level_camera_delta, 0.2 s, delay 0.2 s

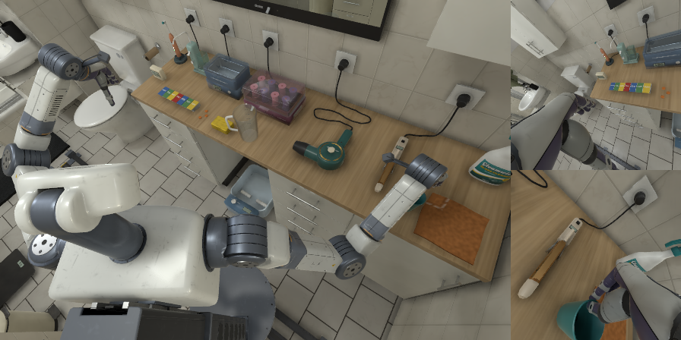R 430 820 388, 7 98 -18, 68 8 72, 0, tips 15 37 125, 17 50 125, 6 44 67, -9 40 59, -21 39 54. L -576 567 706, 0 100 0, 21 0 -98, 96, tips 15 12 123, 21 -106 124, 4 -106 125, -13 -107 122, -28 -104 102. Base. Camera 1756, -11 85 51, 99 13 0

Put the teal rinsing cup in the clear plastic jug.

R500445500t502510497i501497498m500501497r499502497l500500499 L500500500 B500500500
